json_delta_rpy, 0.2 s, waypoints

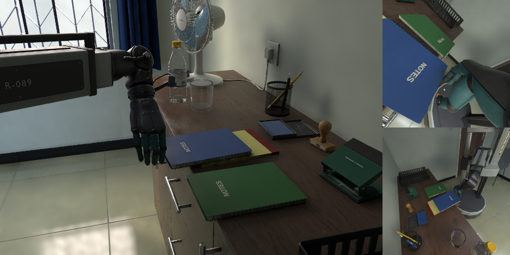R 494 -165 19, 2 1 -100, -66 -75 -2, 40, tips 15 20 122, 21 75 123, 4 75 123, -13 75 120, -28 77 107. Camera -78 -599 404, 79 46 -41, 50 -87 -1

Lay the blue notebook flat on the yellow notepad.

{"arm": {"position": {"x": 0.0, "y": 0.0, "z": -0.1}, "rotation": {"roll": -0.1, "pitch": 0.0, "yaw": 0.0}, "grip": 0.46, "thumb": {"thumb_x": 0.0, "thumb_y": -4.0, "thumb_z": 0.5}, "index": {"index_x": -1.5, "index_y": 4.5, "index_z": 0.0}, "middle": {"middle_x": 0.0, "middle_y": -4.5, "middle_z": -1.5}, "ring": {"ring_x": 0.0, "ring_y": -1.9, "ring_z": -0.5}, "little": {"little_x": -0.1, "little_y": 0.0, "little_z": 0.1}}}
